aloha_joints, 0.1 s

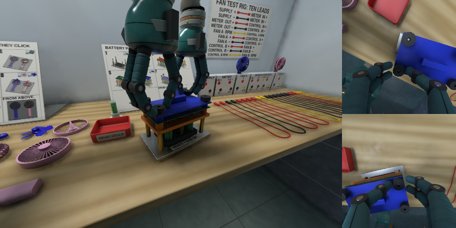R joints 103 48 -72 90 -88 91 -45, 528 -96 124, 0 0 -100, 31 -95 0, 28, tips 0 -23 145, 12 22 147, -12 21 147. L joints 101 36 -65 107 -91 97 43, 405 -6 125, 0 0 -100, 66 -75 0, 28, tips 0 23 146, 12 -21 146, -12 -22 146. Torso joints 433. Head -6 25. Camera 195 -10 201, 90 -9 -42, -10 -99 0
[1.766, 0.629, -1.143, 1.870, -1.591, 1.694, 0.753, 0.22, 0.000, 0.023, 0.146, 0.012, -0.021, 0.146, -0.012, -0.022, 0.146, 1.801, 0.843, -1.251, 1.563, -1.528, 1.585, -0.779, 0.22, 0.000, -0.023, 0.145, 0.012, 0.022, 0.147, -0.012, 0.021, 0.147, 0.433, -0.104, 0.436]

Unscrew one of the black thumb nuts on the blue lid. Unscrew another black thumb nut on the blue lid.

[1.764, 0.631, -1.144, 1.871, -1.592, 1.685, 0.229, 0.22, 0.000, 0.023, 0.146, 0.012, -0.021, 0.146, -0.012, -0.022, 0.146, 1.801, 0.844, -1.252, 1.564, -1.527, 1.583, -0.247, 0.22, 0.000, -0.022, 0.145, 0.012, 0.022, 0.147, -0.012, 0.022, 0.147, 0.433, -0.104, 0.436]
